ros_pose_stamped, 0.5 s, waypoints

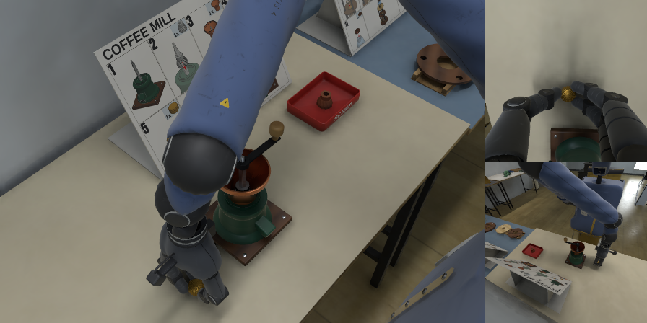R 457 191 24, 0 0 -100, 100 3 0, 16, tips 0 -19 176, 15 18 178, -15 21 178. Camera 103 434 873, 45 -45 -77, -71 -70 0
pose: {position: {x: 0.4572, y: 0.1912, z: 0.0243}, orientation: {x: 0.695, y: 0.719, z: -0.001, w: 0.001}}
gripper: {position: 0.0158}
thumb: {thumb_x: 0.0000, thumb_y: -0.0191, thumb_z: 0.1764}
index: {index_x: 0.0152, index_y: 0.0177, index_z: 0.1776}
middle: {middle_x: -0.0152, middle_y: 0.0207, middle_z: 0.1782}

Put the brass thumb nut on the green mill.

pose: {position: {x: 0.4569, y: 0.1914, z: 0.0425}, orientation: {x: 0.695, y: 0.719, z: 0.000, w: 0.001}}
gripper: {position: 0.0013}
thumb: {thumb_x: 0.0000, thumb_y: -0.0070, thumb_z: 0.1716}
index: {index_x: 0.0152, index_y: 0.0105, index_z: 0.1752}
middle: {middle_x: -0.0152, middle_y: 0.0111, middle_z: 0.1751}
